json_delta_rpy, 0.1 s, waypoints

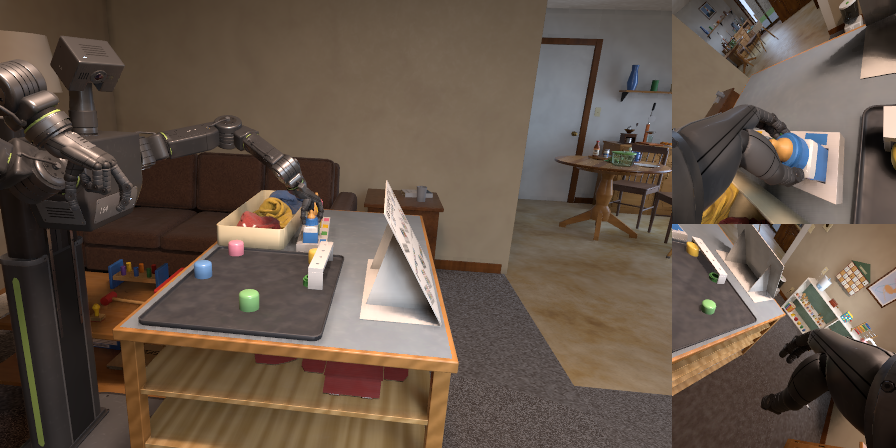R 384 -473 333, 0 0 -100, 96 29 0, 56, tips 13 5 105, 20 74 105, 5 74 105, -9 34 55, -18 33 50. L 605 324 107, 0 0 -100, -67 -74 0, 44, tips 12 -9 105, 21 -65 106, 6 -66 106, -8 -34 55, -18 -32 49. Base. Camera 839 -1155 521, -10 96 -27, 99 11 4

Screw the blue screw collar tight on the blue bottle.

{"right": {"position": {"x": -0.3, "y": 0.6, "z": 0.3}, "rotation": {"roll": 0.2, "pitch": 0.0, "yaw": 0.1}, "thumb": {"thumb_x": -0.8, "thumb_y": -0.5, "thumb_z": -0.1}, "index": {"index_x": 0.0, "index_y": -0.1, "index_z": -0.1}, "ring": {"ring_x": -0.1, "ring_y": 0.2, "ring_z": 0.1}, "little": {"little_x": 0.6, "little_y": 0.0, "little_z": -1.0}}, "left": {"position": {"x": 0.3, "y": -0.1, "z": -0.5}, "rotation": {"roll": 0.2, "pitch": 0.2, "yaw": 0.1}, "grip": 0.34, "thumb": {"thumb_x": 2.5, "thumb_y": -22.4, "thumb_z": -4.6}, "index": {"index_x": -1.1, "index_y": 8.6, "index_z": -1.6}, "middle": {"middle_x": -1.0, "middle_y": 9.5, "middle_z": -3.8}, "ring": {"ring_x": 0.0, "ring_y": 0.0, "ring_z": -2.0}, "little": {"little_x": 1.0, "little_y": -1.0, "little_z": -2.0}}, "base": {"forward": 0.1, "left": 0.8, "turn_left": 0.0}}
